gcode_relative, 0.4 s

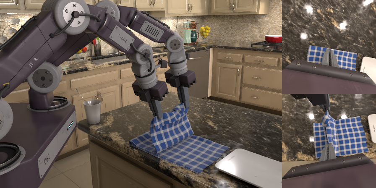R 442 208 133, 23 35 -91, 80 -60 -3, 2. L 555 323 133, 20 19 -96, 70 -71 1, 4. Camera 410 -694 480, -3 96 -28, 100 2 -3

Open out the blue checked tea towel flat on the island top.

T1 G91 G1 X-72.3 Y73.4 Z-46.6 A1.0 B1.6 C-2.4 S2.6
T2 G91 G1 X-72.4 Y77.3 Z-47.1 A-2.4 B2.5 C0.1 S0.0
